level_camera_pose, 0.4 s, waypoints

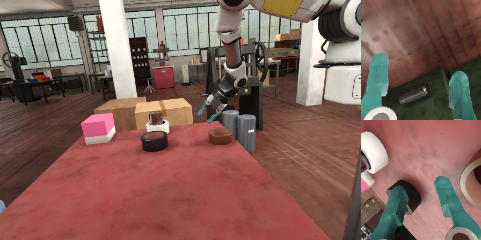R 83 233 790, -60 78 21, 71 63 -32, 33. L 242 8 58, 0 100 0, 77 0 -64, 72. Camera 325, -2 29 96, 100 9 0
R521558448440578521571563468033 L560502265500600500577500436072

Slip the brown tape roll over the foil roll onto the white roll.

R544563432479597508591523464033
